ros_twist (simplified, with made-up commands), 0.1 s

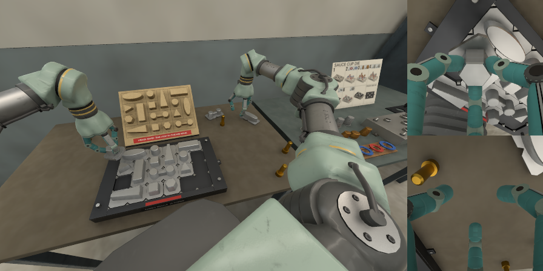R 516 -557 85, 0 0 -100, -87 -50 0, 57, tips 0 -37 147, 31 18 146, -31 18 147. L 555 55 119, 0 0 -100, 77 -63 0, 27, tips 0 21 145, 19 -11 146, -19 -11 146. Base. Camera 96 -46 493, 61 -40 -69, -55 -84 0

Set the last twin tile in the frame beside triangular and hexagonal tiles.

right_twist: {linear: {x: 0.000, y: -0.003, z: -0.002}, angular: {x: 0.00, y: 0.00, z: 0.00}}
right_gripper: {position: 0.057}
right_thumb: {thumb_x: 0.000, thumb_y: 0.000, thumb_z: 0.000}
right_index: {index_x: 0.000, index_y: 0.000, index_z: 0.000}
right_middle: {middle_x: 0.000, middle_y: 0.000, middle_z: 0.000}
left_twist: {linear: {x: 0.000, y: -0.004, z: 0.000}, angular: {x: 0.00, y: 0.00, z: 0.00}}
left_gripper: {position: 0.013}
left_thumb: {thumb_x: 0.000, thumb_y: 0.000, thumb_z: 0.000}
left_index: {index_x: 0.000, index_y: 0.000, index_z: 0.000}
left_middle: {middle_x: 0.000, middle_y: 0.000, middle_z: 0.000}
cmd_vel: {linear: {x: -0.099, y: -0.220}, angular: {z: 0.55}}
